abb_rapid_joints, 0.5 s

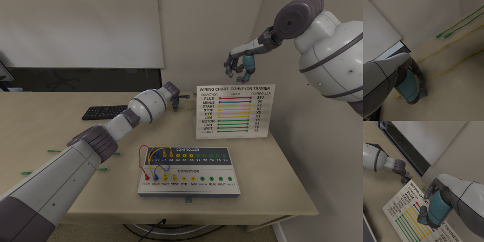R joints 93 51 -43 109 69 -85 20, 748 -226 354, 0 0 -100, 89 45 0, 12, tips 25 35 133, 26 82 135, 9 55 93. L joints 88 14 -61 58 30 -62 44, 977 42 -1, -1 0 -100, -100 -2 1, 0, tips 24 -48 133, 28 -65 135, 9 -54 84. Torso joints 415. Base. Head 0 45. Camera 225 0 629, 71 0 -71, 0 -100 0
T_ROB_R: MoveAbsJ [93.4,50.8,-42.9,109.1,68.8,-85.4,19.7], vmax, fine, tool0;
T_ROB_R: g_MoveTo 12.3;
T_ROB_R: Set_thumb [24.5,35.4,133.2];
T_ROB_R: Set_index [25.7,81.6,135.3];
T_ROB_R: Set_middle [8.9,54.6,92.9];
T_ROB_L: MoveAbsJ [87.9,14.1,-61.0,58.1,29.6,-61.6,43.8], vmax, fine, tool0;
T_ROB_L: g_MoveTo 0.0;
T_ROB_L: Set_thumb [24.1,-48.2,133.5];
T_ROB_L: Set_index [28.0,-64.9,135.3];
T_ROB_L: Set_middle [8.8,-54.0,83.7];
Set_torso [414.7];
Set_base [0.0,0.0,0.0];
Set_head [-0.1,45.1];

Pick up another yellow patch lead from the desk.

T_ROB_R: Set_thumb [24.6,34.7,133.2];
T_ROB_R: Set_index [25.5,82.1,134.8];
T_ROB_R: Set_middle [8.9,54.2,92.5];
T_ROB_L: MoveAbsJ [88.5,14.7,-60.5,59.7,30.3,-63.1,43.1], vmax, fine, tool0;
T_ROB_L: Set_thumb [24.8,-51.7,131.6];
T_ROB_L: Set_index [28.7,-61.7,133.4];
T_ROB_L: Set_middle [8.8,-56.3,78.0];
